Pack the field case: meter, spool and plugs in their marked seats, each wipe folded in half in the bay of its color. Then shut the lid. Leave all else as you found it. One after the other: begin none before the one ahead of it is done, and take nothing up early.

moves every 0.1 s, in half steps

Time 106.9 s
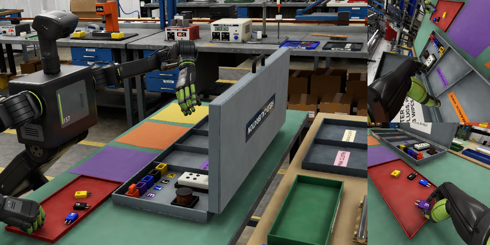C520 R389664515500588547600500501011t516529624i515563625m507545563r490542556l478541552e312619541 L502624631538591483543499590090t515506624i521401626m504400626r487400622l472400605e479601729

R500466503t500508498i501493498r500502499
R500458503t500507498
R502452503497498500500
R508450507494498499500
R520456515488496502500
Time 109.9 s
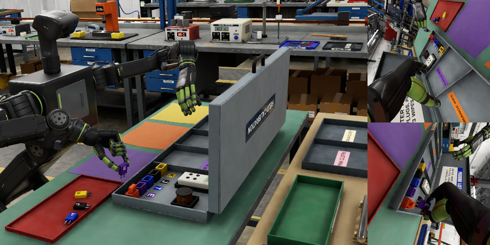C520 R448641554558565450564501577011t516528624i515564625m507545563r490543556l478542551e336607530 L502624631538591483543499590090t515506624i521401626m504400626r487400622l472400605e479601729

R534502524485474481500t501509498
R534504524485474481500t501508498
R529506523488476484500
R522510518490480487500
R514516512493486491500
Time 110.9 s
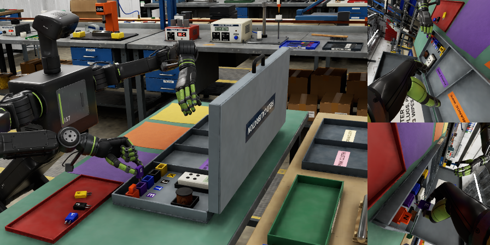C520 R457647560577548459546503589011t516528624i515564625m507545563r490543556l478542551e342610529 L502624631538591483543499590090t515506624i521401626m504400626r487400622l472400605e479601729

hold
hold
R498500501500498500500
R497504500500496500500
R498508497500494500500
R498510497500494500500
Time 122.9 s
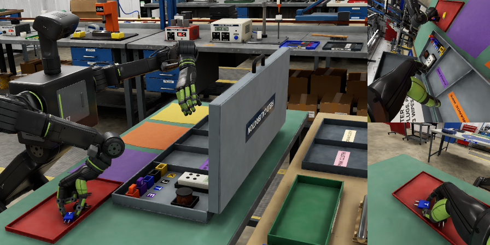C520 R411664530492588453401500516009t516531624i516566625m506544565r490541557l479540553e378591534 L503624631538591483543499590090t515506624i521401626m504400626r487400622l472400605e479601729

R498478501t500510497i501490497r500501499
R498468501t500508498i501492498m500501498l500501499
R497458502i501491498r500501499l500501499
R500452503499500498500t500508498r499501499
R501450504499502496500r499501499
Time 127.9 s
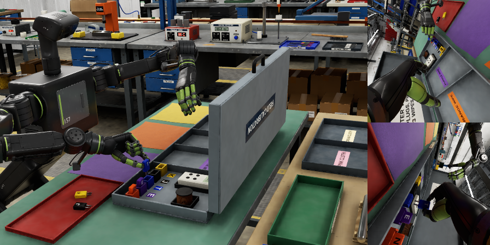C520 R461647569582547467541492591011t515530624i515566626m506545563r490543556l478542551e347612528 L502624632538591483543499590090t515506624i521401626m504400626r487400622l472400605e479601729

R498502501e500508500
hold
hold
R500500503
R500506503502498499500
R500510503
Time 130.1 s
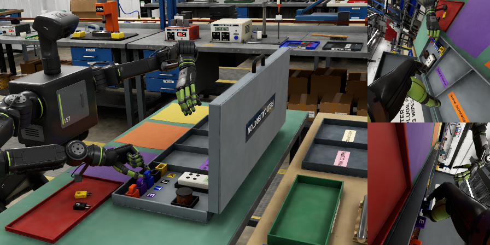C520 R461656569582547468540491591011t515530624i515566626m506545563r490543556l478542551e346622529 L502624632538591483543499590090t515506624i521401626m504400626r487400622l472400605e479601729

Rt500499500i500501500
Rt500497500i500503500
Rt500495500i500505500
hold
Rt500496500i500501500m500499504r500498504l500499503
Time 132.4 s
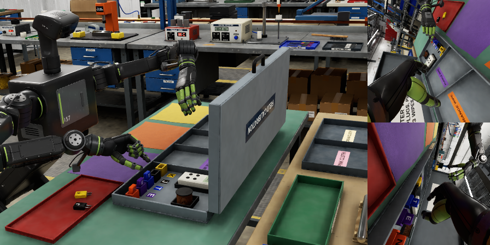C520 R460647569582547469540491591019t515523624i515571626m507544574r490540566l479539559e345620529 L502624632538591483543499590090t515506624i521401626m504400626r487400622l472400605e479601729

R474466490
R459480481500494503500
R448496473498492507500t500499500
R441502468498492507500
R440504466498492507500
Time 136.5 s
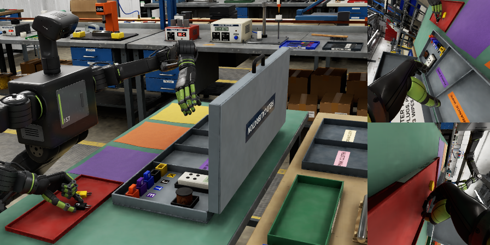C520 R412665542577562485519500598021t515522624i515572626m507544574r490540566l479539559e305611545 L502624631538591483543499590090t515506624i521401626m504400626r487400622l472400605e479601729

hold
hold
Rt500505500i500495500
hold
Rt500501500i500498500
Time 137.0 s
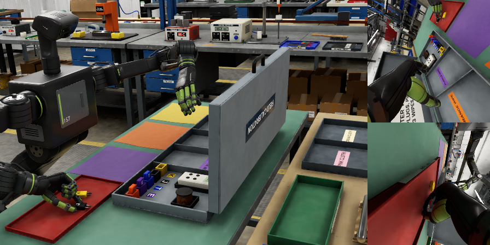C520 R412666542577562485519500598016t514526624i515568626m507544574r490540566l479539559e305611545 L502624631538591483543499590090t515506624i521401626m504400626r487400622l472400605e479601729

Rt501506499i501492498m500500499r500500499l500500499
Rt501509498i501490497m500500497r500500497l501500497
hold
Rm500500497r500500497
Ri501494499m500500497r500500497l500500498
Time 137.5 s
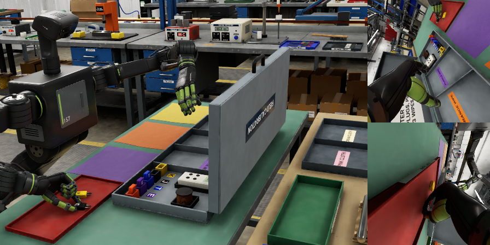C520 R412666542577562485519500598011t515528624i515564624m507544570r490540563l479539557e305611545 L502624631538591483543499590090t515506624i521401626m504400626r487400622l472400605e479601729

Rm500500497l500500498
Rt501508498i501493498m500500497r500500497l500500498
Rt501509498i501491498m500500497r500501497l500501498
Rm500500497l500501498
Rm500500497r500501497l500501498
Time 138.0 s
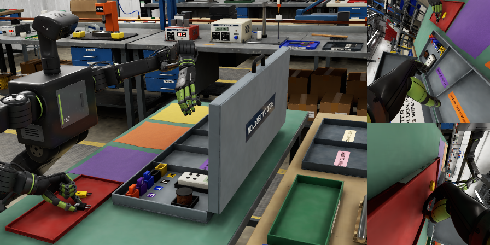C520 R412666542577562485519500598011t515528624i515564625m507544566r490541559l479540553e305611545 L502624631538591483543499590090t515506624i521401626m504400626r487400622l472400605e479601729

Rt501511497i501490497m500500497l500501498
R500494500i502489497m500501498r500501498
R500490500l500501499
R501484502t501511498r500501499
R501478502
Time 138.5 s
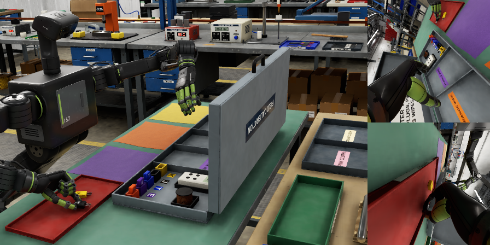C520 R412664542577562485518500598011t515528624i516564625m507545563r490542556l478542551e305611546 L502624631538591483543499590090t515506624i521401626m504400626r487400622l472400605e479601729

R501468502
R501458502
R501452504501500502500
R505450506504500505500
R516456510510498510500
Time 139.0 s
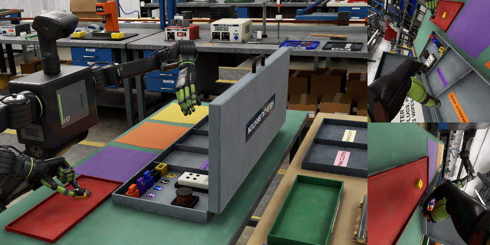C520 R413654542576563486519499598011t515528624i516564625m507545563r490542556l478542551e304610546 L502624631538591483543499590090t515506624i521401626m504400626r487400622l472400605e479601729

R527464514517496515500
R534472517522496521500
R537478521523496525500
R539482523523496525500
R540482522523498525500
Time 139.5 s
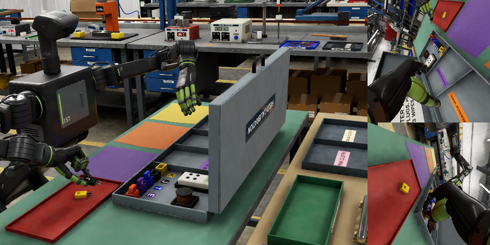C520 R422647548561579504517482597011t515528624i516564625m507545563r490542556l478542551e317611537 L502624631538591483543499590090t515506624i521401626m504400626r487400622l472400605e479601729

R541482523524498527500
R543482525522498528500
R543482525518498529500
R543484525516496530500
R543486525516496530500e583498480
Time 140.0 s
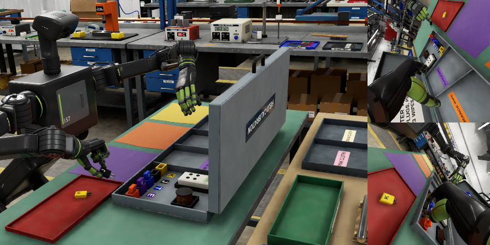C520 R432644555537591522521469593011t515528624i516564625m507545563r490542556l478542551e338614530 L502624631538591483543499590090t515506624i521401626m504400626r487400622l472400605e479601729

R544486526515498532500
R544488526512498534500
R542490528511498533500
R545488528509498534500
R545490528506498533500
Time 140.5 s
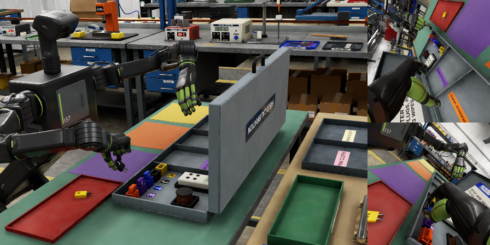C520 R443641562506594532529467590011t515528624i516564625m507545563r490542556l478542551e361612528 L502624631538591483543499590090t515506624i521401626m504400626r487400622l472400605e479601729

R546492530505500535500
R546492530503500536500
R548494531500500536500
R549496530497500535500
R549498530496500534500t502512497i501488497
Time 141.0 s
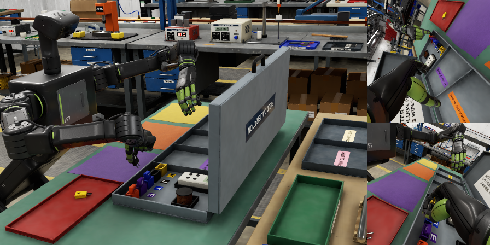C520 R454640569478592534538476589011t515529624i516564625m507545563r490542556l478542551e385609534 L503624631538591483543499590090t515506624i521401626m504400626r487400622l472400605e479601729

R549498533495500535500t502513496
R549500533492500535500t502515495i502485495
R549500533491500533500t502516495i503484495
R544504529490500529500i503483494
R536510525491500525500t502517495i503482494
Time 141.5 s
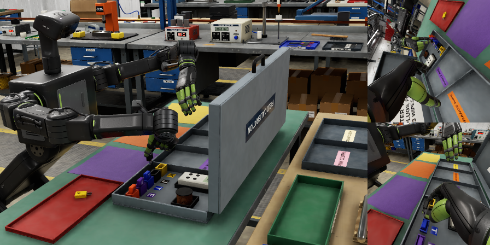C520 R467641577449581527543497590010t515529624i516564625m507545563r490542556l478542551e409607549 L503624632538591483543499590090t515506624i521401626m504400626r487400622l472400605e479601729

R521518517494500515500t502518494
R507526509498500507500
R500522503
R498516501
R497508500
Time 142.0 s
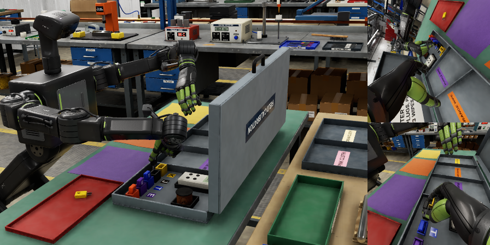C520 R470646579444579526543501590010t516529624i516564625m507545563r490542556l478542551e416610556 L503624632538591483543499590090t515506624i521401626m504400626r487400622l472400605e479601729

hold
hold
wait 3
R494498499
hold
hold
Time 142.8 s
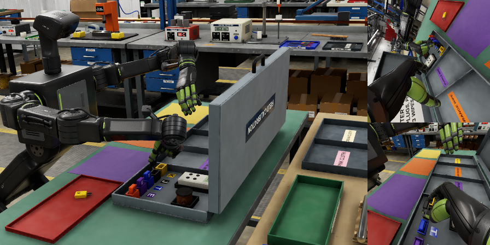C520 R469647579444579526543500590010t516529624i516564625m507545563r490542556l478542551e415610555 L503624632538591483543499590090t515506624i521401626m504400626r487400622l472400605e479601729

hold
R498502501
R498504501
R497508502
R496512501
R497514500502500499500
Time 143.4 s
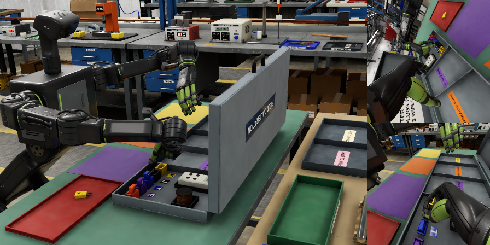C520 R469649579444579526543500590010t516529624i516564625m507545563r490542556l478542551e415611555 L503624632538591483543499590090t515506624i521401626m504400626r487400622l472400605e479601729

R497512500
R498512501t501517495i503481493
R498512501
R497512502
R496512501
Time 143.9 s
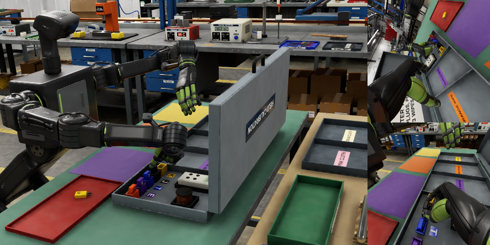C520 R469653579445579527543500590010t515529624i517563625m507545563r490542556l478542551e415613555 L503624632538591483543499590090t515506624i521401626m504400626r487400622l472400605e479601729

R496510498
R497510500
R497510502
R497506502
R497502500
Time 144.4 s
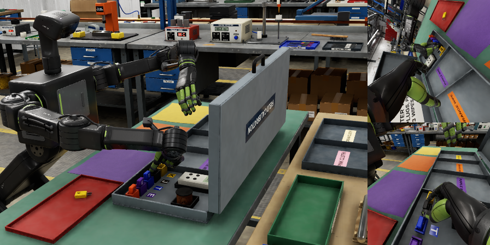C520 R469655579445579526543500590011t515529624i517563625m507545563r490542556l478542551e415614555 L503624632538591483543499590090t515506624i521401626m504400626r487400622l472400605e479601729

hold
hold
Rt503519494
Rt502514496i501486495
Rt501505499i500495499
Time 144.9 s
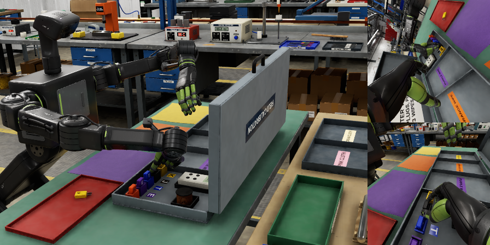C520 R469656579445579527543500590011t515529624i516563625m507545563r490542556l478542551e415615555 L503624632538591483543499590090t515506624i521401626m504400626r487400622l472400605e479601729

Rt500499500i500501500
Rt500497500i501503500
Rt500496500i501504500
hold
Ri500502500m500499502r500499502l500499501
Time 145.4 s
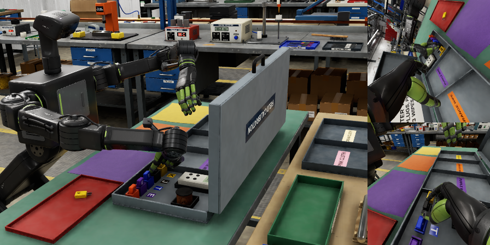C520 R469656579445579527543500590017t515525624i517568625m507545563r490542556l478542551e415615555 L503624632538591483543499590090t515506624i521401626m504400626r487400622l472400605e479601729

Ri499501500m500499506r500499504l501498503
Ri498501500m500498507l500498506
Rm499500506
Rr500500502l500500503
Ri500501500
Rm500500501r500500502l501500501
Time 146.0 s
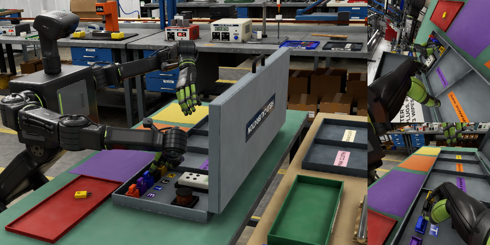C520 R469656579445579527543500590018t515524624i515570625m506544571r490541562l478540557e415615555 L503624632538591483543499590090t515506624i521401626m504400626r487400622l472400605e479601729

Rr500500502
R497492500
R497486500r500499501
R497478502r500499501
R496470501m500500502r500500502l500500501
R494460502r500500502
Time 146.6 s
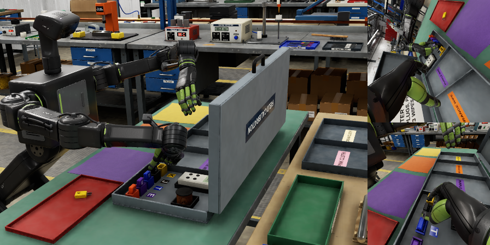C520 R469652579445579527543500590018t515524624i515570625m506543572r490540564l479540558e415613555 L503624632538591483543499590090t515506624i521401626m504400626r487400622l472400605e479601729

R491456502
R482460499502500493500l500500501
R472466494503498485500t500499500m500500501r500500501
R461478490504496476500e442484446
R456488486504494469500
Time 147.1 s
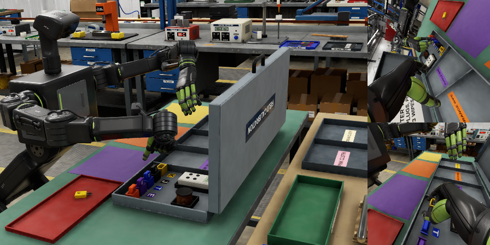C520 R465643578450583527541495591018t515523624i515570625m506543574r490540566l479540559e406608546 L503624632538591483543500590090t515506624i521401626m504400626r487400622l472400605e479601729

R452494485504494466500
R450496486504494466500i499501500
R452496487504494466500
R452498487504494466500
R452498487502494468500
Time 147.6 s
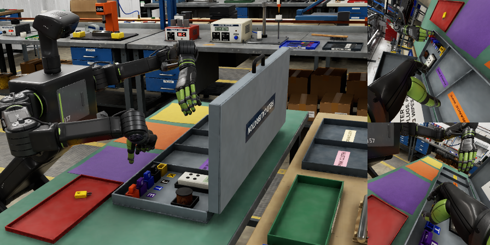C520 R454643575477593527532481593019t515523624i515571625m506543574r490541566l479540560e385609533 L503624632538591483543499590090t515506624i521401626m504400626r487400622l472400605e479601729

R450498486499494467500t500499500
R450498486498494466500
R452500487498494466500
R452502487497494467500
R453502486497496467500
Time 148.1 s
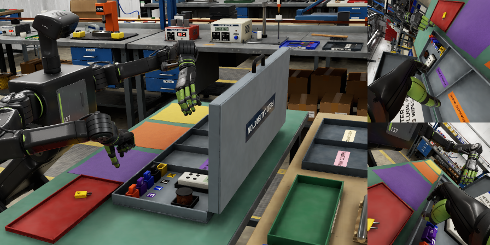C520 R441643570508596525518474595020t514522624i515571625m506543574r490541566l479540560e363611528 L502624632538591483543499590090t515506624i521401626m504400626r487400622l472400605e479601729

R452502485497496467500
R450504486494494467500
R452506487492494468500
R453504489492496468500t500499500i500501500
R453504489489496467500
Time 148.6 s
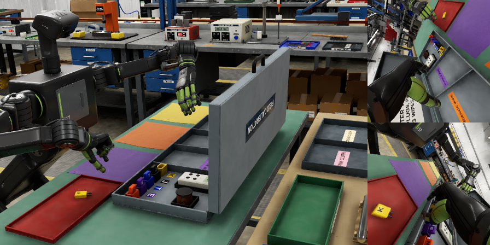C520 R431645566534592521507475597020t514522624i515571625m506543574r490541566l479540560e341613529 L502624631538591483543499590090t515506624i521401626m504400626r487400622l472400605e479601729

R452506487489496467500
R452508487488496469500
R452510487486498470500t501500500
R453510489486498470500e422496537
R453510489486496470500e424496540
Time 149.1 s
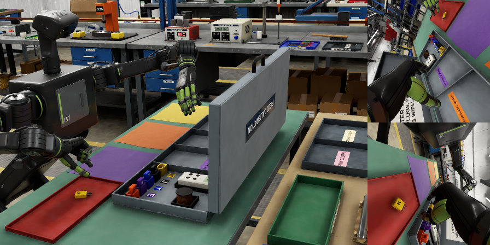C520 R418647562562578512498486599021t515522624i515572625m506543574r490541566l479540560e318611537 L502624631538591483543499590090t515506624i521401626m504400626r487400622l472400605e479601729

R454512490485496471500e430494540
R460512491485498471500e438492541
R468520492487498477500
R478528495493498485500
R488534497497498492500
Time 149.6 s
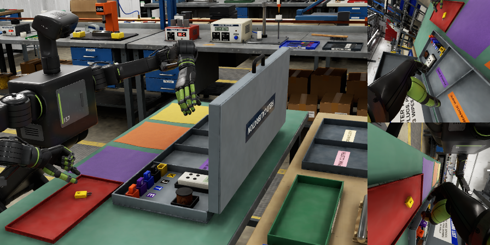C520 R410651559577564505494499600021t515522624i515572625m506543574r490541566l479540560e304610546 L502624632538591483543499590090t515506624i521401626m504400626r487400622l472400605e479601729

R494538499498500497500
R498532501
R500522503
R501512502
hold
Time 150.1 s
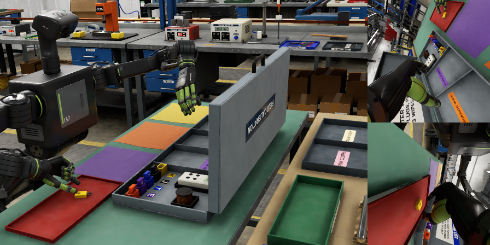C520 R409659559579562505494500600021t515522624i515572625m506543574r490541566l479540560e304610546 L502624631538591483543499590090t515506624i521401626m504400626r487400622l472400605e479601729

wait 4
R502498503
hold
hold
hold
R501502502
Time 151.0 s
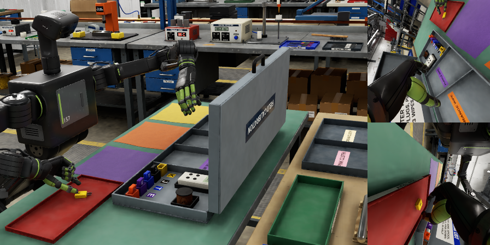C520 R409659559578562505494500600021t515522624i515572625m506543574r490541566l479540560e305610546 L502624631538591483543499590090t515506624i521401626m504400626r487400622l472400605e479601729

R501506502
R501512502
R498516501
R500516503
R501514502
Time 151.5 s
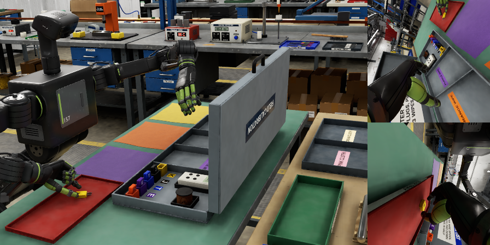C520 R409663559579562505494500600021t515522624i515572625m506543574r490541566l479540560e305610545 L502624631538591483543499590090t515506624i521401626m504400626r487400622l472400605e479601729

R501512502
R501510502
R498508501
R498504501
hold
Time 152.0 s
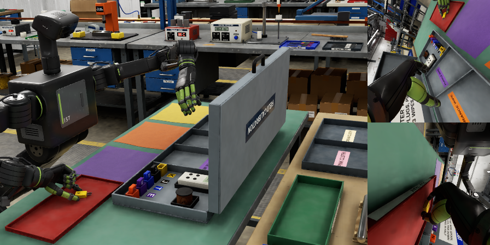C520 R409666559579562505494500600021t515522624i515572625m506543574r490541566l479540560e306610544 L502624631538591483543499590090t515506624i521401626m504400626r487400622l472400605e479601729

hold
Rt500504500i500495500
hold
Ri500495500
Rt500501500
Rt501507499i501492498m500500499r500500499l500500499
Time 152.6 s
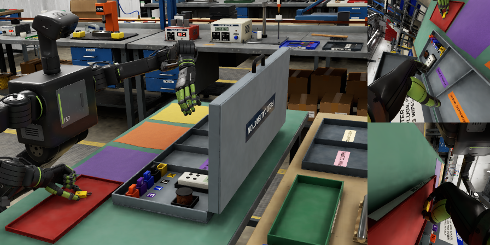C520 R409666559578562505494500600015t515525624i515567625m506543574r490541566l479540560e306610544 L502624631538591483543499590090t515506624i521401626m504400626r487400622l472400605e479601729

Rt501513497i502487496m500500497r500500497l500500497
Rt501514497i502486496l501500497
Rt501512497i501489497m500500497r500500497
Rm500500497r500500497l501501498
Rt501512497i501489497m500500497l500500498
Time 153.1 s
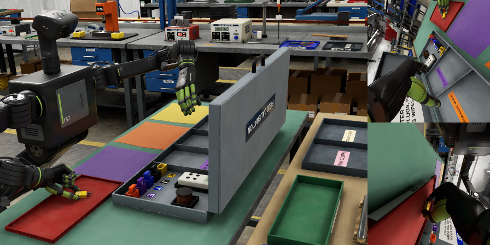C520 R409666559578562505494500600011t515528624i515564625m506543570r490541562l479540556e306610544 L502624631538591483543499590090t515506624i521401626m504400626r487400622l472400605e479601729

Rt501513497i502487497m500500497r500500497l500500498
Rt501514496i502486496m500500497r500500497l500500498
Rt501515496m500500497l500501498
Ri502485495m500500497r500501497l500501498
Rm500500497l500501498
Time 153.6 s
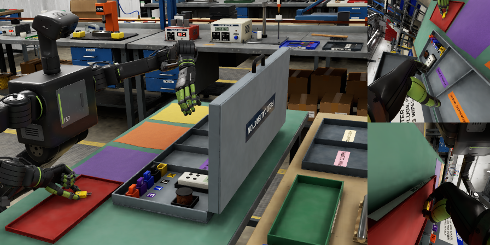C520 R409666559578562505494500600010t515528624i515563625m507543566r491540559l479540553e306610544 L502624631538591483543499590090t515506624i521401626m504400626r487400622l472400605e479601729

Rt502516496i503484495m500501498
R501494502r499501499l500501499
R501488502t502517495m500501499
R498482501i502483494m500501499r499501499
R498474501r500501499
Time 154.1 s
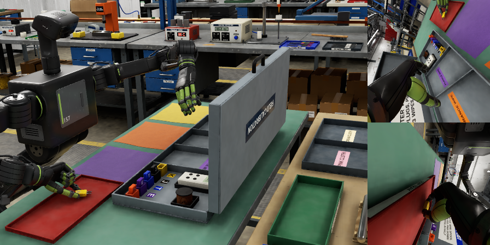C520 R409664559578562505494500600011t515529624i516563625m507545563r490542556l478542551e306610545 L502624631538591483543499590090t515506624i521401626m504400626r487400622l472400605e479601729

R500464503t502518495
R501456504i503482494
R502452503501500502500e495506504
R509452505505500506500
R519460508510500513500
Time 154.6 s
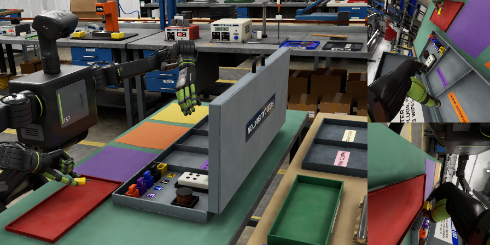C520 R410653559577563506494498600011t515529624i515563625m507545562r490543556l478542551e305610546 L502624632538591483543499590090t515506624i521401626m504400626r487400622l472400605e479601729

R529470510515500519500
R535478515519500523500
R539480517518500526500
R542482518520500528500
R542484518520500528500
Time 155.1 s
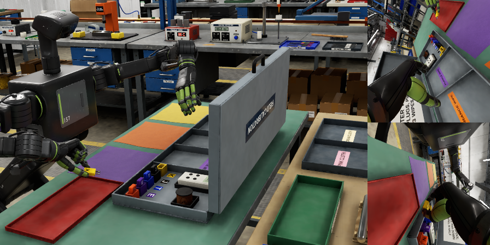C520 R419648563561577517496481598011t515529624i515563625m507545562r490543556l478542551e319611536 L502624631538591483543499590090t515506624i521401626m504400626r487400622l472400605e479601729

R542484518520500528500
R543484519518502529500
R543486519516502530500
R546486520512500531500
R546486520512500531500
